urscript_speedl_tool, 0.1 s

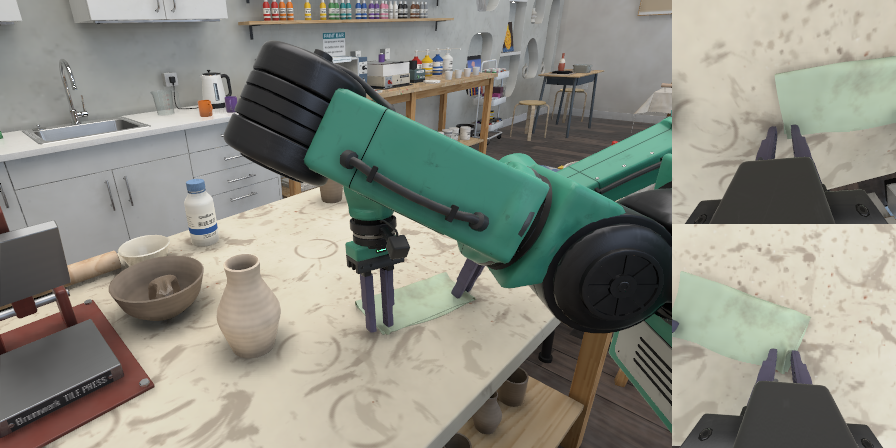R 212 425 653, -21 95 25, 75 0 66, 20. L 54 425 564, 5 99 -13, 91 1 42, 20. Camera 444, -2 41 91, 100 4 0

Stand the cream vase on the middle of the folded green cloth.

speedl(in_tool([0.036, 0.007, -0.103, 0.00, 0.00, 0.00]), a=5) # right
rq_move(192) # right
speedl(in_tool([-0.012, -0.004, -0.109, 0.00, 0.00, 0.00]), a=5) # left
rq_move(192) # left
